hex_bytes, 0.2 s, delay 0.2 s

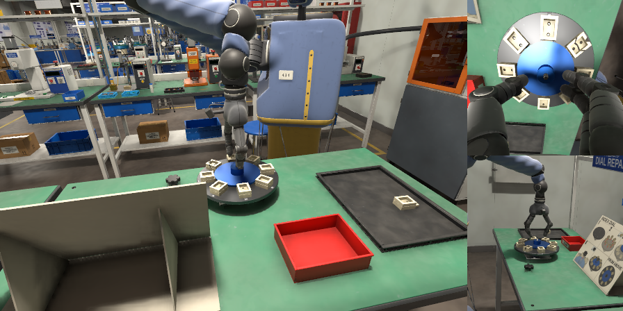R -3 340 665, 0 100 0, -18 0 98, 63, tips 0 -44 177, 15 42 178, -15 42 178. Camera 473, -2 46 89, 100 4 0

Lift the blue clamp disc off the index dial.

7FD7FB8438008007FF94F800800800800800800800800800
